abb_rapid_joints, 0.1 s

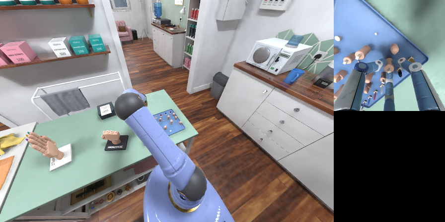R joints -29 47 -36 95 34 49 -28, 558 36 36, 0 0 -100, 99 13 0, 16, tips 0 -16 146, 13 7 146, -15 9 146. Torso joints 526. Base. Camera 13 117 731, 62 -30 -72, -43 -90 0
MoveAbsJ [-29.5,46.8,-36.0,95.3,34.2,49.1,-28.1], vmax, fine, tool0;
g_MoveTo 16.0;
Set_thumb [0.0,-15.6,146.5];
Set_index [13.0,7.4,146.3];
Set_middle [-15.0,8.9,146.1];
Set_torso [525.9];
Set_base [0.0,0.0,0.0];

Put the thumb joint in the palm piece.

MoveAbsJ [-30.2,44.8,-37.1,94.8,32.6,51.5,-27.0], vmax, fine, tool0;
g_MoveTo 1.2;
Set_thumb [0.0,-7.5,143.1];
Set_index [3.2,1.9,141.2];
Set_middle [-5.1,2.7,141.0];
